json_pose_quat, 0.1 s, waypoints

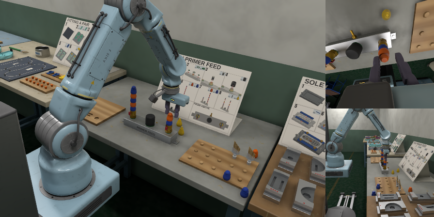R 504 -88 131, 0 0 -100, -1 -100 0, 32. Base. Camera -341 -562 662, 76 45 -47, 54 -84 7
{"arm": {"position": [0.504, -0.088, 0.131], "rotation": [0.002, -1.000, 0.004, 0.000], "gripper": 0.032}, "base": [0.000, 0.000, 0.000]}

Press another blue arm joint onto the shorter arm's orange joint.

{"arm": {"position": [0.503, -0.093, 0.156], "rotation": [0.000, -1.000, 0.004, -0.002]}, "base": [0.000, 0.001, 0.000]}
